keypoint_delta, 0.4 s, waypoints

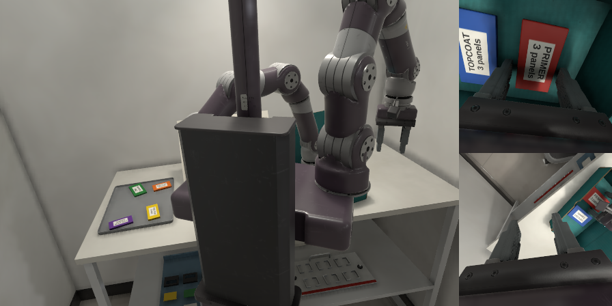R 442 380 799, -1 100 -1, -93 -1 38, 50. L 256 642 978, -1 100 0, -93 -1 -36, 69. Base. Camera 659, -4 41 91, 100 9 0

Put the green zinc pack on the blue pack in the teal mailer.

R500500500500500500500500500 L489426495499500501499499501 B500500500
